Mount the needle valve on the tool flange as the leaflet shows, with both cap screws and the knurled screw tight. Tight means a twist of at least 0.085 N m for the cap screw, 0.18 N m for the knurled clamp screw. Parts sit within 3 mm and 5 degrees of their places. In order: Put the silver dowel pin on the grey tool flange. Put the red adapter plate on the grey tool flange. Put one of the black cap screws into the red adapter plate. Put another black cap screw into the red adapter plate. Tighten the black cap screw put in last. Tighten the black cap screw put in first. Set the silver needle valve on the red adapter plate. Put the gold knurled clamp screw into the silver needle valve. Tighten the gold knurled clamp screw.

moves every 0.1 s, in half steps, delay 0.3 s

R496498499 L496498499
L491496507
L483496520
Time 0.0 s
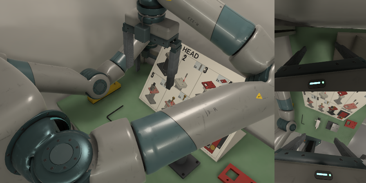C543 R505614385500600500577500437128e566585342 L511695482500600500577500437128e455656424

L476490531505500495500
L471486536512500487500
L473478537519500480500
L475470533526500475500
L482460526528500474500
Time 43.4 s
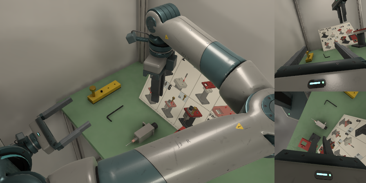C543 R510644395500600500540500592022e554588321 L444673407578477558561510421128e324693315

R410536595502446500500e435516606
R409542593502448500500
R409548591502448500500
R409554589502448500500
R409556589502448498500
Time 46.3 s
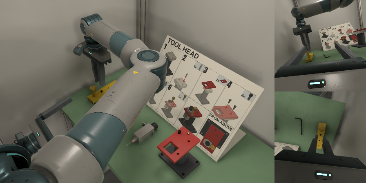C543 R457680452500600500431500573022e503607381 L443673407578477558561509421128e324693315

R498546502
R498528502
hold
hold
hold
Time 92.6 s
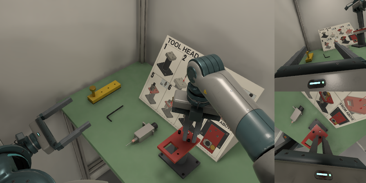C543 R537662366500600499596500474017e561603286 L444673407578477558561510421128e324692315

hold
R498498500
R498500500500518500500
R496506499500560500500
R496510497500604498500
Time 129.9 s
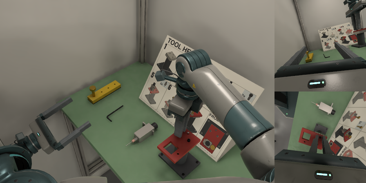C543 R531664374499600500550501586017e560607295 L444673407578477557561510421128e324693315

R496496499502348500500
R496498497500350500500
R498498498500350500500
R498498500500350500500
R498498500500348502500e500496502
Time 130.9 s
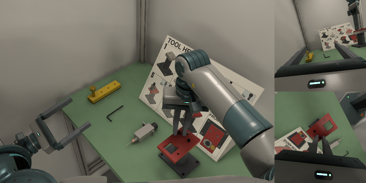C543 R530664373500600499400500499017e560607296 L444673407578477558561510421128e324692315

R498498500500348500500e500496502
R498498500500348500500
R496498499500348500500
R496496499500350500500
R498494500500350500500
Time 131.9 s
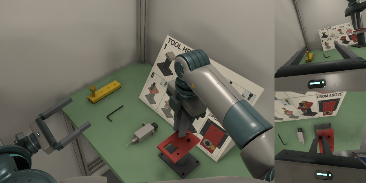C543 R530663374500600500553500415017e560607295 L444673407578477557561510421128e324693315

R496494499500432500500
hold
hold
hold
hold
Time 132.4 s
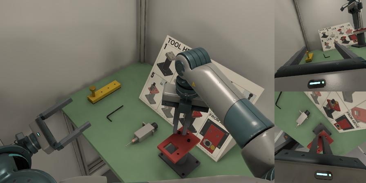C543 R530662374500600500598500479017e560606295 L444673407578477557561510421128e324692315

R498498502500500500483
hold
hold
hold
R496498497500518500500
R496504497500562500500
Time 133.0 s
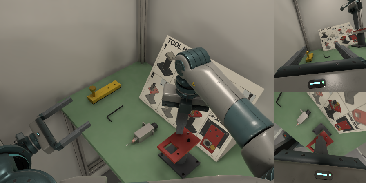C543 R530662374500600500598500482000e560606296 L444673407578477558561510421128e324692315

R496510497498606498500
R498516500498634498500
R498520500498646498500e500508502
R498528500500650500500e501512496
R500536500500652500500e500516498 Le499508504
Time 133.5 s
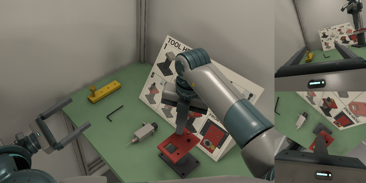C543 R530663374500600500590500457000e560607295 L444673407578477557561510421128e324692315

R500540500500652500500e498520500
R500544500498652500500e498522502
R500546500498652502500e498522500
R500544500498652502500
R500544500498652502500
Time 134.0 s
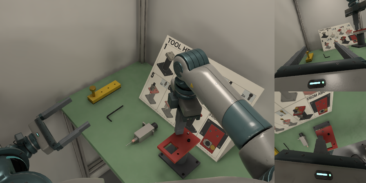C543 R530663374500600500509500400000e560607296 L443673406578476557561509421128e324693315

R500546500498652502500
R502546500498652500500
R502546500498652500500
R502546498498652502500e499520496
R502546498498652502500e499518494
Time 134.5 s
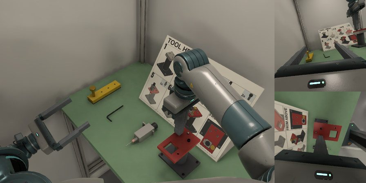C543 R530663374500600500417500444000e560608296 L443673406578476557561509421128e324693315

R502546498498652502500
R502546498498652502500
R500546498498652500500
R501546496498652502500
R501546496498652502500e499522496
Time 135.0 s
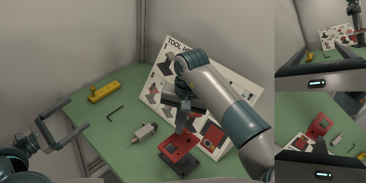C543 R530663374500600500410500545000e560608296 L443673406578476557561510421128e324693315

R498546498498652502500e499520494
R496546497498652502500e499520496
R496546497498652502500e499522496
R496544499498642502500
R496532499498600502500
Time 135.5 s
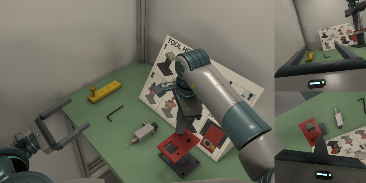C543 R531663374500600501495499600000e560609296 L443673406578476557561510421128e324693315

R496518501498556502500
R496508501
R494500501
hold
R494498503
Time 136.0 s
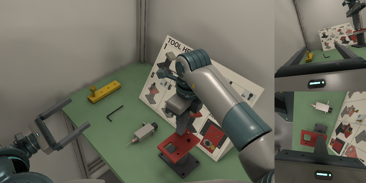C543 R531663373500600500571500570000e560610296 L443673406578477557561510421128e324694315

hold
hold
hold
hold
R498500498
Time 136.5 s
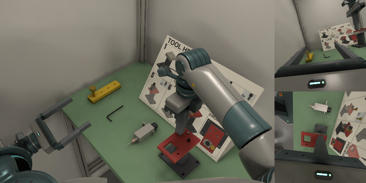C543 R530663374499600499573501568000e560610297 L444673407578477558561510421128e324694316

hold
hold
R498500498
hold
hold
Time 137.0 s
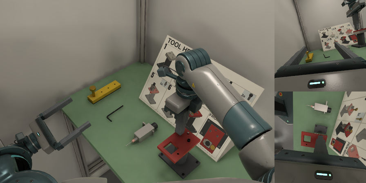C543 R530663374499600499573501568000e560610296 L444673407578477558561510421128e324693315

hold
R498486502500496500540
R495474503500490500540
R493466509500470498534
R488470515500444498500
R483478524500412500500
R479486535500386500500
R476494545500370500500e493496550
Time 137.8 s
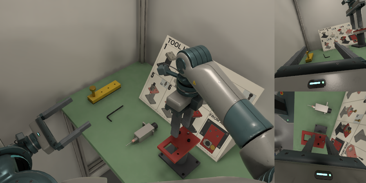C543 R530660374499600500569501572046e560608297 L444673407578477557561510421128e324693315

R475498551500364500500
R471504553500362500500
R468506554502360500500
R466514556502360500500
R466520556502360500500
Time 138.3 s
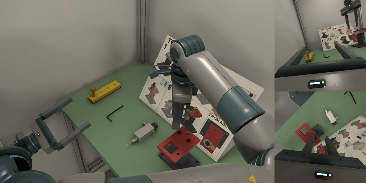C543 R527658381500600499501501600046e559607305 L444673407578477558561510421128e324694315

R467526552502360500500
R469530548502358500500e483510548
R470536544502358500500
R472540541502358500500
R477546539502360500500
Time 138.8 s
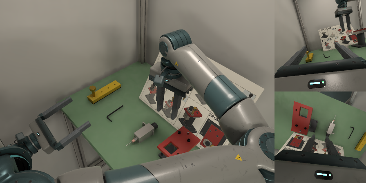C543 R521661392500600499417500556046e556609317 L444673407578477558561510421128e324694315

R481548536502360500500
R484552530500360500500
R484552526500360500500
R487554518500360500500
R490552513502360500500
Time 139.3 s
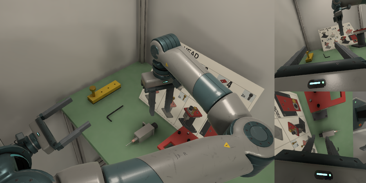C543 R516670401500600500408499462046e553612325 L444673407578477558561510421128e324693315

R493548507502358500500
R496544501502360500500
R496536501500364500500
R496532499500374500500
R496524499500400500500
